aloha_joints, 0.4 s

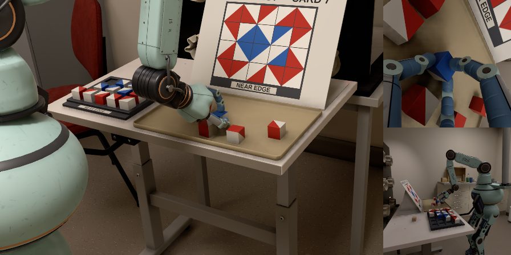R joints 23 58 131 -15 -68 58, 443 -154 757, 78 -11 -61, 19 -90 40, 25, tips 0 -26 146, 10 6 146, -21 13 147. Torso joints 281. Base. Camera -538 -780 1312, 72 52 -45, 55 -83 -9
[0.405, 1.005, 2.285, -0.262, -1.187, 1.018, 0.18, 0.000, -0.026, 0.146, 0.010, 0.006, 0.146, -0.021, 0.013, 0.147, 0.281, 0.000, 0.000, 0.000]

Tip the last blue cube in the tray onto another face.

[0.408, 0.940, 2.307, -0.275, -1.108, 1.011, 0.07, 0.000, -0.023, 0.146, 0.008, 0.004, 0.145, -0.017, 0.010, 0.146, 0.281, 0.000, 0.000, 0.000]
